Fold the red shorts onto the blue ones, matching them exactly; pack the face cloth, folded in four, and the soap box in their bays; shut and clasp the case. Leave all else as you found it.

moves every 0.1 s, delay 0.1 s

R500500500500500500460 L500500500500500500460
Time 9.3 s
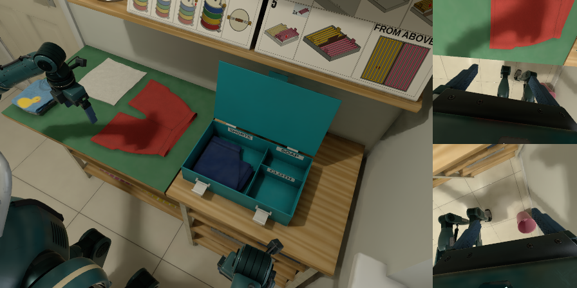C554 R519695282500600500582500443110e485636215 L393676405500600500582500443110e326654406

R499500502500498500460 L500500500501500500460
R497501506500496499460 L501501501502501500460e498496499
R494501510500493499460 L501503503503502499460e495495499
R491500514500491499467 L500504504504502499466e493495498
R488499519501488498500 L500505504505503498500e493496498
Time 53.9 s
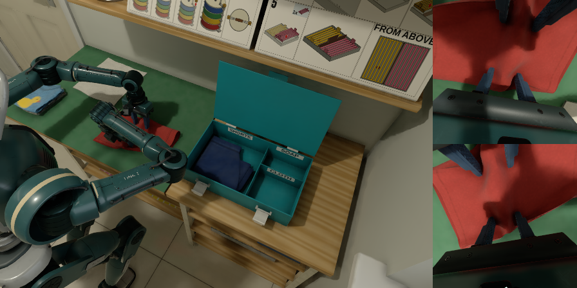C554 R415729414509598518590500456044e470681360 L426729436495599490410500544043e354669448

L500504500499501501497
R500504500499500500497
L500504500500500500497
R501504500500500500497
L499505500500500500497
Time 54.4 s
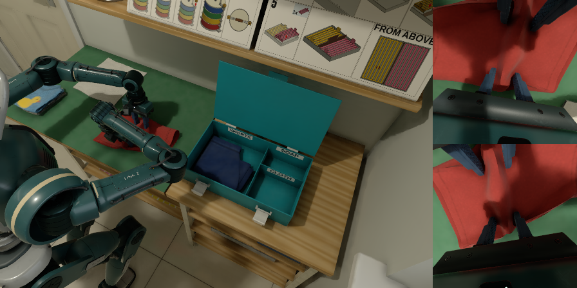C554 R415729414509598517590500456037e470681360 L426729436495599490410500544038e354669448

R501504500499500500497
L499504500499500501497
R500504500500500500497
L500505500500500500497
R500503500500500500497 L500504500500500500500
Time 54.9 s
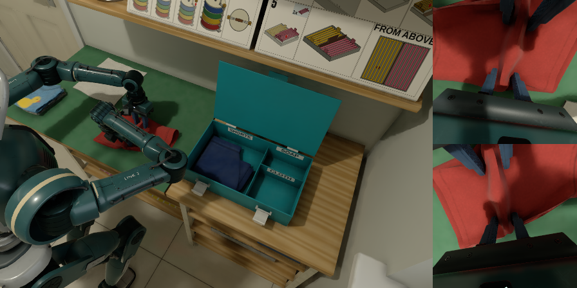C554 R415729414509598518590500456032e470681360 L426729436495599490410500544031e354669448

L500504500500500501497
R501504500499500500497 L500505500
L500504500500500500497
R500504500500500500497
L499505500499500500497
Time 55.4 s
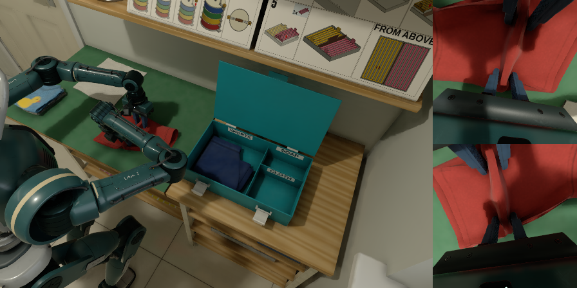C554 R415729414509598517590500456024e470681360 L426729436495599490410500544026e354669448

R501504500499500500497
R501504500499500500500 L499504500500500501497
R500504500500500500497 L499504500500500501500
L500505500500500500497
R501504500500500500497
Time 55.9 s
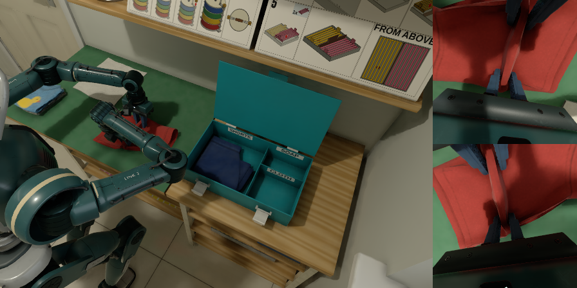C554 R415729414509598518590500456019e470681360 L426729436495599490410500544019e354669448

L499504500499500501497
R501504499499500500497
L500505500500500500497
R500504500499500500497
L500504500500500500497
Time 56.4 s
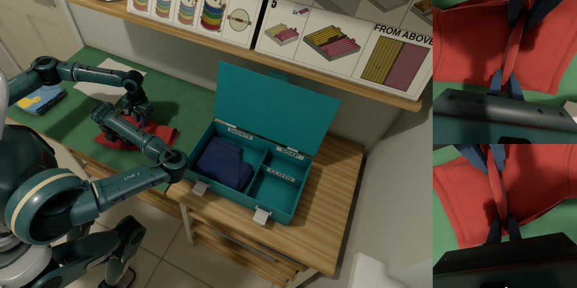C554 R415729414509598517590500456012e470681360 L426729436495599490410500544015e354669448

R500504500500500500497
L499505500
hold
L499504500
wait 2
L500505500499500501497
L500505500499500501508
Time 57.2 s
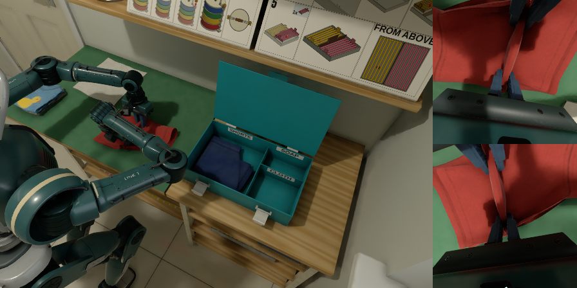C554 R415729414509598518590500456011e470681360 L426729436495599490410500544013e354669448

L499504500500500501508
hold
hold
hold
L500505500
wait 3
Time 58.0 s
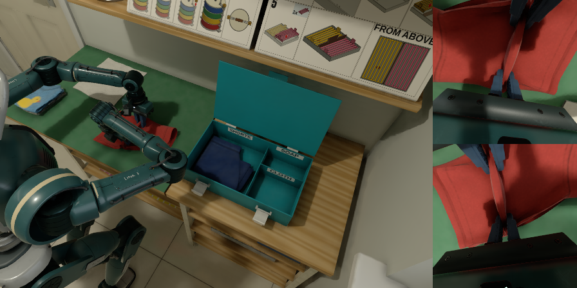C554 R415729414509598518590500456011e470681360 L426729436495599490410500544011e354669448

L499504500
hold
hold
hold
L500505500
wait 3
R501504499499500500495 L499505500500500500490
R501504500499500500495
hold
hold
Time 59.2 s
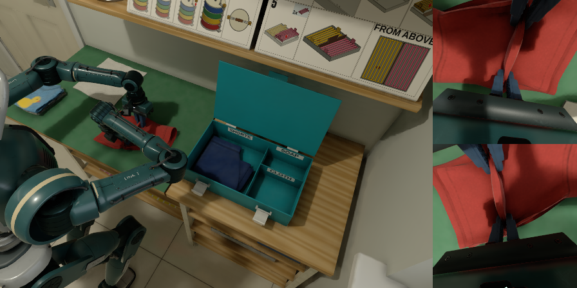C554 R415729414509598517590500456009e470681360 L426729436495599490410500544005e354669448

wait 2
R501502499 L500503501
R500501499 L500501501
R500498500 L500498501
R500494500 L499495501
R501491499 L499491501
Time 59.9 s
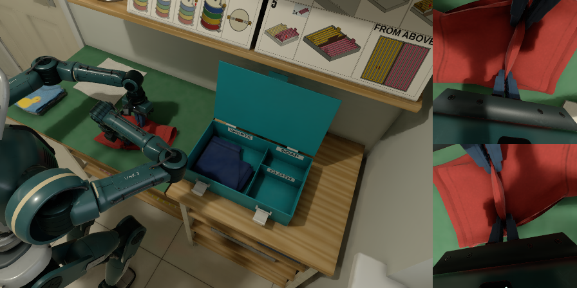C554 R415728414509598517590500456008e470681360 L426728436494599490410500544005e354668449

R500489499 L499489500
R501489500 L500488500
R500489500 L500488500
R500490500 L500490500
R500492500 L500492500
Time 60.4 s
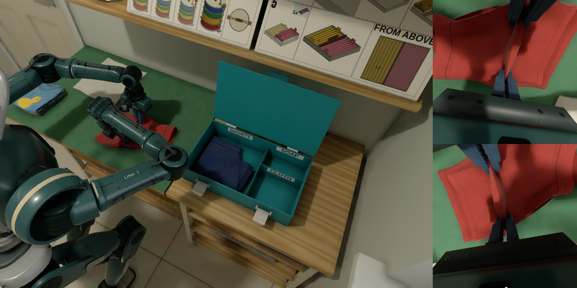C554 R415722414509598517590500456008e470678361 L425722436495599490410500544005e354666449

R500494500 L501494501
R500496500 L501496501
R500498500
L500499500
R500500500
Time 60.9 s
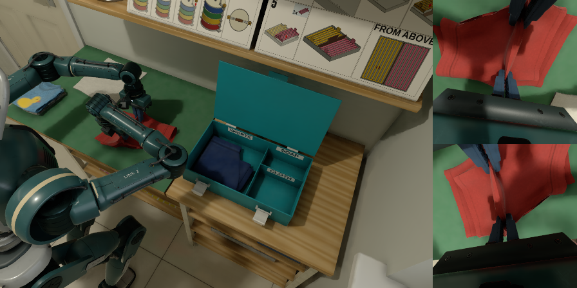C554 R415720414509598517590500456008e470677361 L426720436494599490410499544005e354665449

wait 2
R500502500 L500502500
R499504500 L500504500
R499506500 L501506500
R499508499 L501508500499501500500
R500510499 L500510500
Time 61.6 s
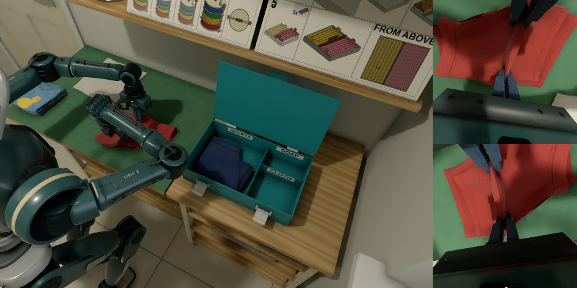C554 R415721414509598517590500456008e470678361 L426722436494599490410500544005e354666449

R500511499 L500511500
R500511500 L501510501
R500510500 L501508501
R500507500 L501506501
R500505499 L501505500
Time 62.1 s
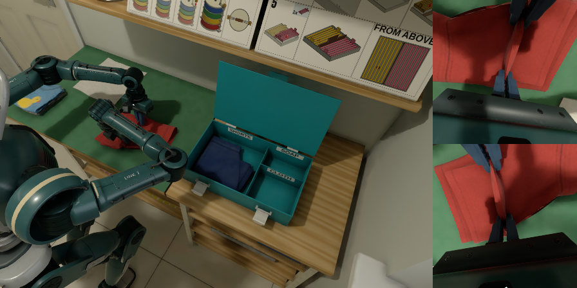C554 R415727414509598517590500456008e470681360 L426727436494599489410500545005e354669448

hold
R499501499
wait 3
R500501500
R500502500 L500501500
L500502500
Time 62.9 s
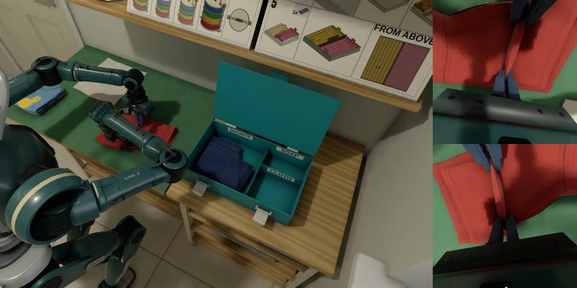C554 R415728414509598517590500456008e470681360 L426728436494599489410500545005e354669448

R500502500 L500503500
R500502500
R500502500 L500502500
R500502500
hold
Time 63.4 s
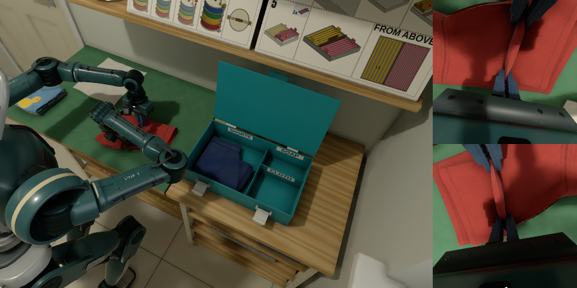C554 R415728414509598517590500456008e470682360 L426729436494599489410500544005e354670448

hold
R500501500500500500540 L500501500500500500540
R500501500500500500540 L500501500500500500540
R500501500500500500540 L500501500500500500540
R500501500500500500540 L500501500500500500540
R500501500500500500540 L500501500500500500540
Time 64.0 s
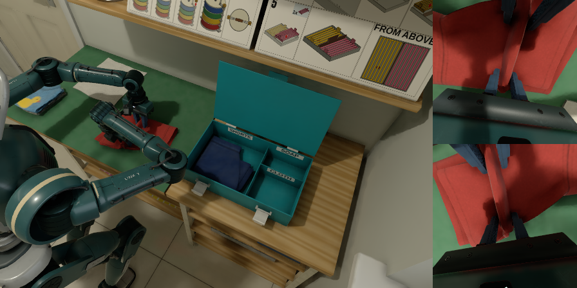C554 R415729414509598517590500456040e470682360 L426729436494599489410500544033e354670448

R500501500500500500535 L500501500500500500540
L500500500500500500533
hold
hold
R501501501 L500501500
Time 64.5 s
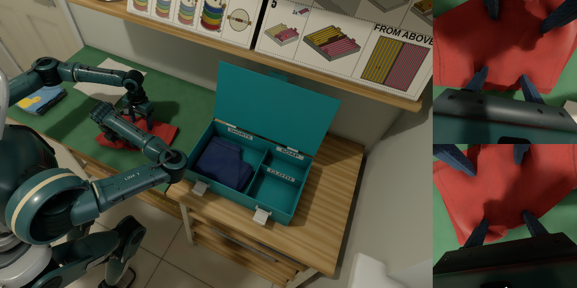C554 R414729414508598517590500456075e470682360 L426729436494599489410500544075e354670448

hold
hold
L500501500
L500502500
hold
hold
R501502500
hold
hold
R501501501
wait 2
R501501500501500499530 L500501500500500500522
hold
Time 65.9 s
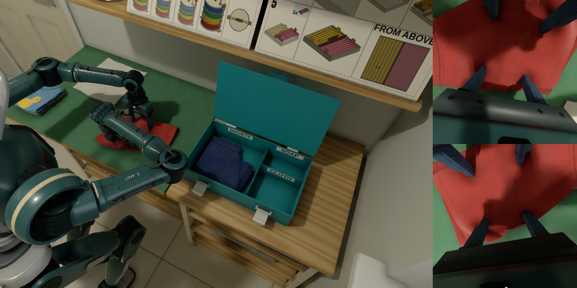C554 R414729414509598517590500456075e470682360 L426729436495599489410500544077e354670448

R501502501 L500502500
R500501501
hold
hold
R500502500
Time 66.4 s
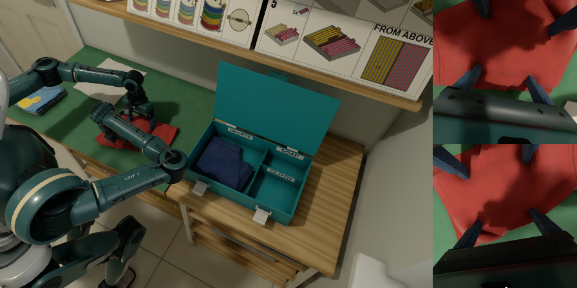C554 R415729414509598518590500456104e470682360 L426729436495599489410500544096e354670448

hold
hold
hold
hold
R500501500
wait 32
R500496499 L500496501
R499489498 L500489501
R499480498 L500480501
R498474498500501500500 L501475501
R498477497500506501500 L502477504500494500500
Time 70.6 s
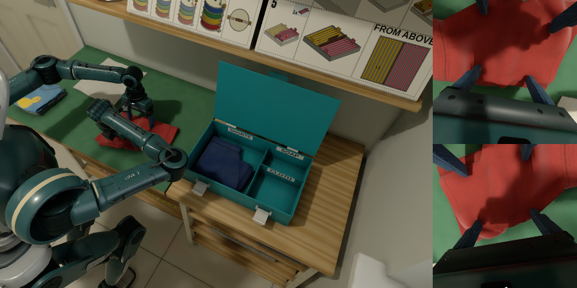C554 R414721413509598518589500455105e470679361 L426722436495599489410500544097e354666448

R497484495500510502500 L502483506501488501500
R497488495500513503500e501489502 L502488507501484502500
R497489495500514503500e503483501 L502490506501483502500
R497490495500514503500e502487501 L502491506501483502500
R497490495500514503500e501493501 L502490506501483501500
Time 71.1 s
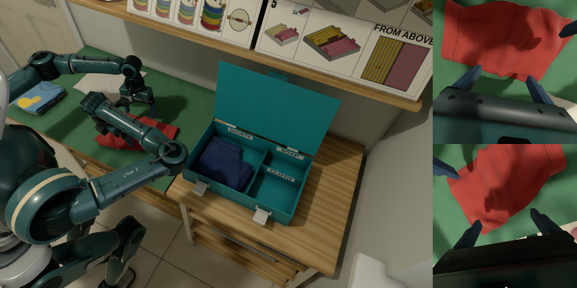C554 R413714410508598516577504437105e471673362 L427715440495599489402497519097e355663448

R497490495501514503500e500490501 L502490506502483501500
R497491495501514503500e501485500 L502490507502482502500
R498494495500515503500e502488499 L502494505501483502500
R499497496500515503500 L502498504501483501500
R499498498501515502500 L502499503501483501500
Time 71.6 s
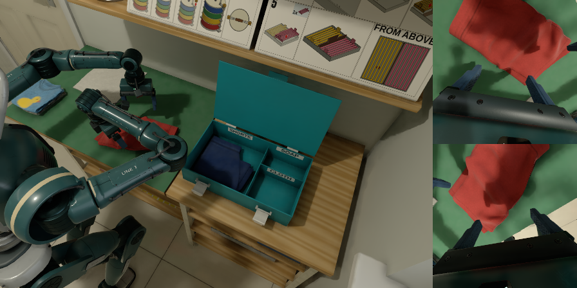C554 R411710408507599515557508418105e471668362 L428711442495599490401494487097e356660448

R499499498501514502500 L502499502501483501500
R499499498500514503500 L502499502501483501500
R500500498500515503500 L502499503502483501500
R500500499501515502500 L502499503502483501500
R500500499501515502500 L502499503501482501500e502496499
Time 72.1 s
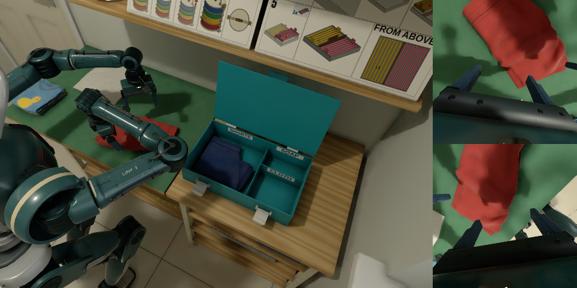C554 R411710407507599514532511406105e471669362 L429710444496600492410493456097e356660447

R499499499500514502500 L501499503501482501500e502496499
R499499498500514502500e500499500 L501499503501483501500e500497499
R499499499501515502500 L501500502501483501500
R500499499501515502500 L501499502501483501500
R500501498500515503500 L501502503501483501500
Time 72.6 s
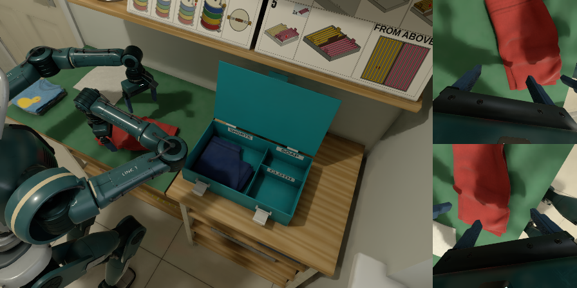C554 R411709406507599513508513401105e471669362 L430710445497600492427493432097e356658447

R500499499500514503500 L502500503501483501500
R499499499501513502500 L502499502501485501500
R499499500501511502500 L501499502501488501500
R499499500500508501500 L500499502501491501500
R500500499500506501500 L500500501500493501500
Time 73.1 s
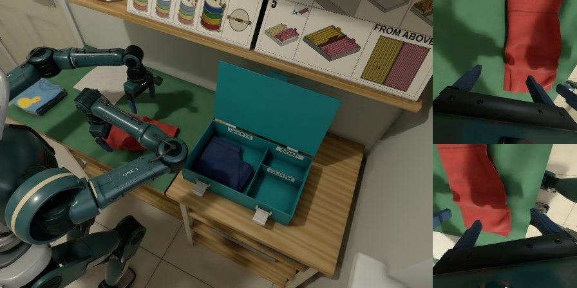C554 R411709406505599512483513402105e471671362 L430709446497600493449493414097e357658447

L500500501500496500500
R501500500
L500500500
hold
hold
hold
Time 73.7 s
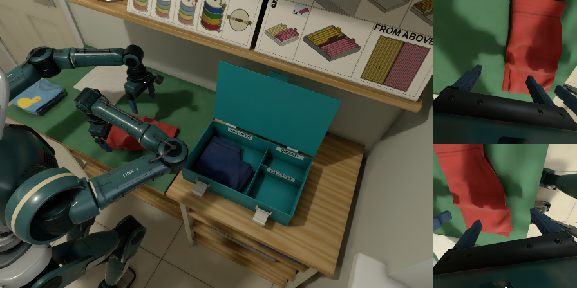C554 R411709406505599513481513403105e471671361 L430709447497600493452493412097e357658447

R500500500500500500460 L500500500500503500460
R500501500500500500460 L500500500500505500460
R500502500500500500460 L500501500499508500460
R501502500500500500460 L500501499499511499467
R502502500500500500461 L500502499499514499500
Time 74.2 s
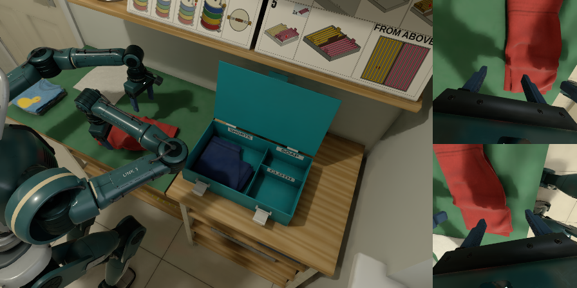C554 R411709406505599513481513403075e471671361 L431710446497600493443492418065e357659447

R501502500 L500502499499516499500
R501502500499501500500 L500502499499517499500e502498499
R501502500e500500500 L500502499499517499500
R502502500 L500501499499517499500
R502502501 L500501498499517499500
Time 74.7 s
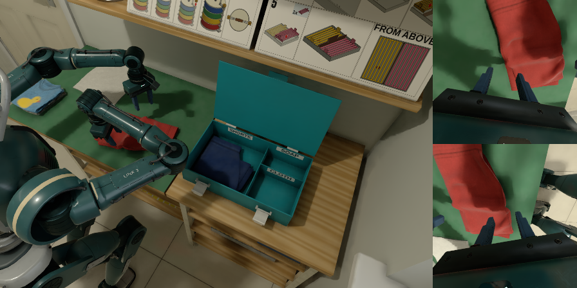C554 R412710406505599512480513403045e471671361 L431710446497600492420492440050e357658446

R502504500 L500503498499517499500
R502502501 L501502499499517499500
R502502500 L501502498499517499500
R502503500 L501502498499517499500
R502503500499501500500 L501502499499517499500
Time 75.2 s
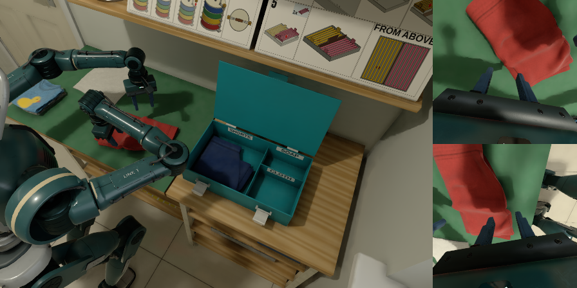C554 R413712406505599512480513403045e472672360 L431712445496600491407493465050e358659446

R502502501 L501502499499517499500
R501502501 L500502499499517499500
R501503500 L500502499499517499500
R502505500 L499505498499517498500
R502507500 L499508497499517498500
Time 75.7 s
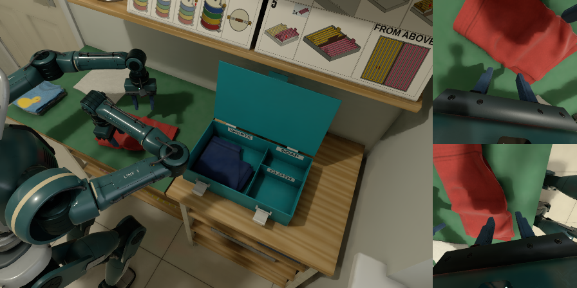C554 R414714406506599511479512403045e472673359 L431713444495599491400495499050e359661446

R502509500 L499509497499517499500
R502509500 L500508497498516499500
R502509501 L500508497498516499500
R501508501 L500508498499516498500
R501507501 L500508497499515498500
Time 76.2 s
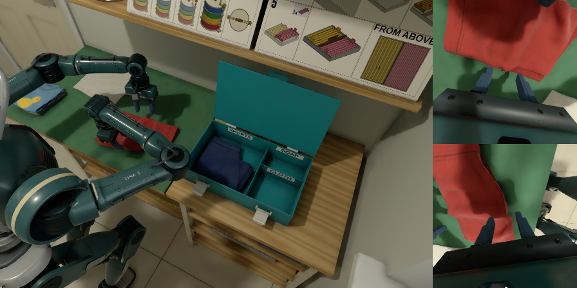C554 R414718407505599511479512403045e472676358 L431718443495599490404498529050e359664446

R501506501 L500507497499513499500
R501505500 L500505498499510499500
R501504500 L500503499499507499500
hold
L500501500
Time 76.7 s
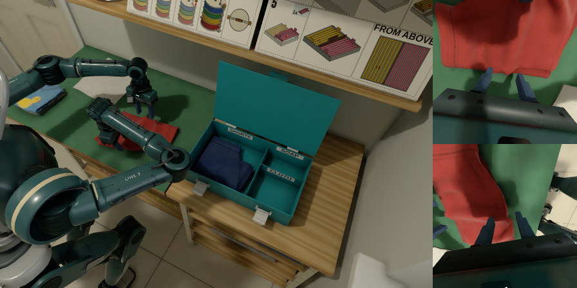C554 R415721407505599511479512403045e472677358 L431720442495599489411500545050e358666446

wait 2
R500501501 L500501500
R501502502 L499503500
R501504503 L499505500501500501500
R501506504 L500506500e501499499
R502508504 L501507499e501499499
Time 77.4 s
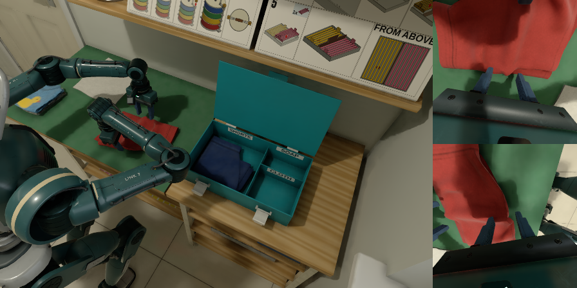C554 R415722408506599511479512403045e472678358 L431722442494599490410499544050e359666446

R502508503 L500508500
R501507502 L500507499
R501507501 L500507500
R501505500 L500506500
R500504500 L500505500
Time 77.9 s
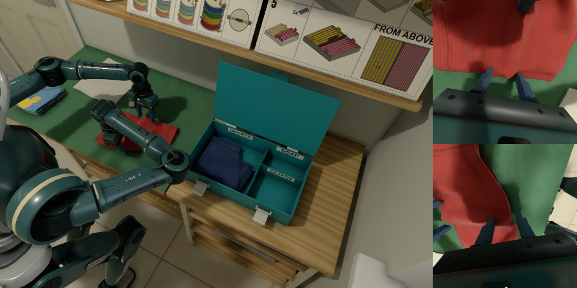C554 R416725409505599511479512403045e472679358 L431725442494599490410499544050e359667445

hold
hold
hold
R500501500 L500500500
R500502500 L500502500
R500503500 L500504500
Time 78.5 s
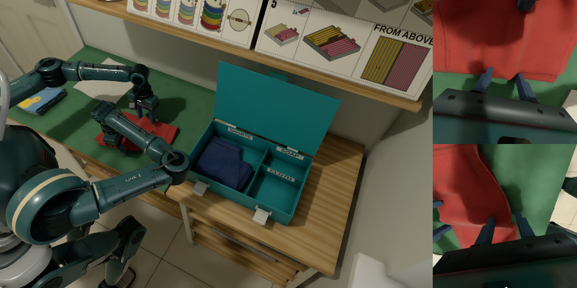C554 R416727409506599511479512403045e472680357 L431726442494599490410499544050e359668445

R500503501 L500504500
R501504501 L500504499
R501504500 L499504499
R500503500 L499504500
R500503501 L499504500
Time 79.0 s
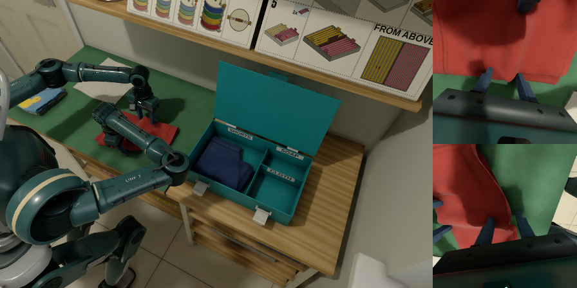C554 R416728409505599511479512403045e472681357 L431728441494599490410499544050e359669445

R500504501 L500504499
R500504500 L500503499
R500504500
L500503499
L500504499
hold
R500503500
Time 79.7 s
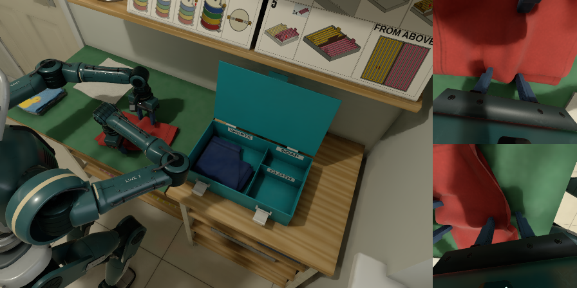C554 R416729409505599511479512403045e472681357 L431729442495599490410500544050e359670445

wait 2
R500503500500500500497 L499504499500500501497
hold
R501503501
R501503502500500500497 L499504500499500501497
hold
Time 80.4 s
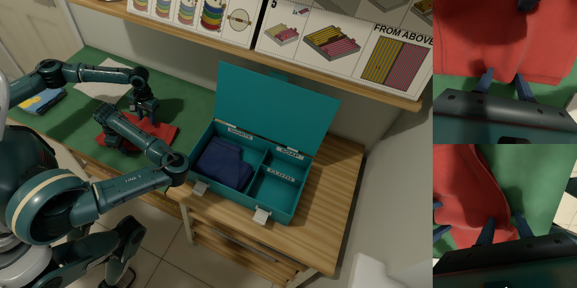C554 R416729409505599510479511403040e472682357 L431729441495599490410500544045e359670445

R501503501501500499497 L499504500500500501497
hold
R500503501500500500497 L498504500500500502497
R500503501500500500500
R501503501500500500497 L498504500500500501497
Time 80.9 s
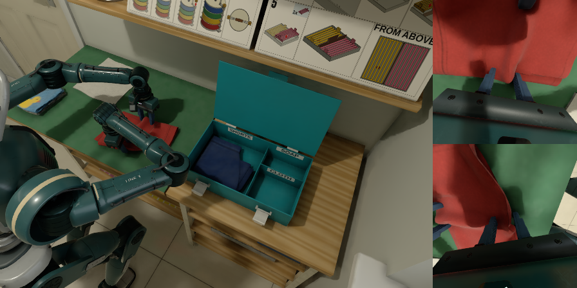C554 R416729409505599510479511403035e472682357 L431729441495599490410500544039e359670445

hold
R500503500500500500497 L498505500500500501497
hold
R500503500500500500497 L498504500500500502497
hold
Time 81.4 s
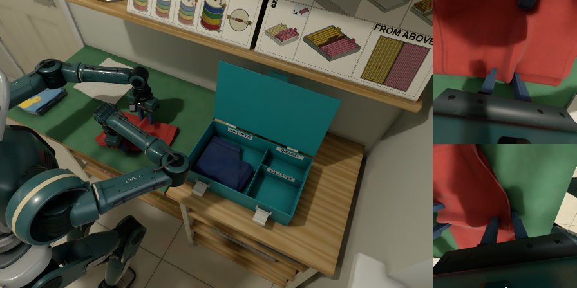C554 R416729410505599511479512403027e472682357 L431729441496599490410501544032e358670446

R500504499499500500497 L498504500500501502497
hold
R500504498499500500497 L498505501500500501497
hold
R500504498499500500497 L498504501500500501497
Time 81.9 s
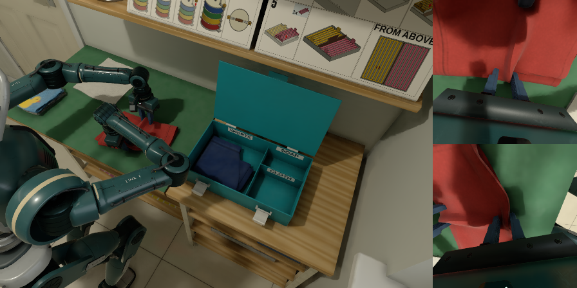C554 R416729410505599512479513403022e472682357 L431729441496599489410501544027e358670445

hold
R500504498498500500497 L498505501500500502497
hold
R500504498498500500497 L498504501501500502497
hold
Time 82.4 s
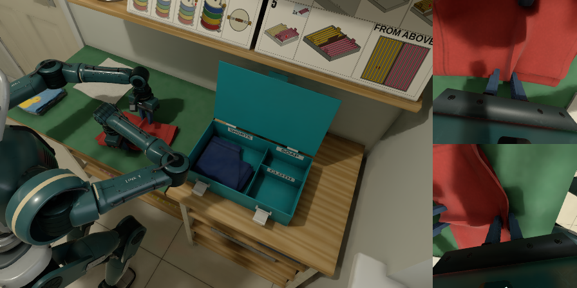C554 R416729410505599512479513403016e472682357 L431729441495599489410500544021e359670445

R500505498499500500497 L498505501500500501497
hold
R500504497498499500497 L498504501500500501497
hold
hold
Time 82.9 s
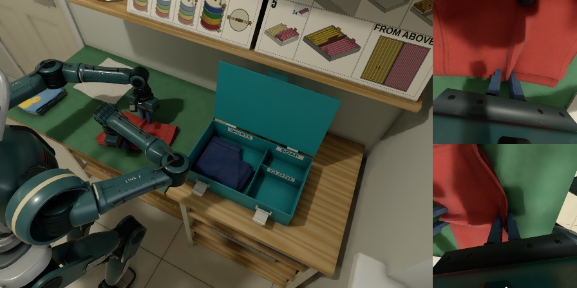C554 R416729410505599512479513403012e472682357 L431729441495599490410501545018e359670445

hold
R500505498 L498505501
hold
R500504499 L498504501
hold
R500505499 L498505501
R500504499499500500497
L498504501
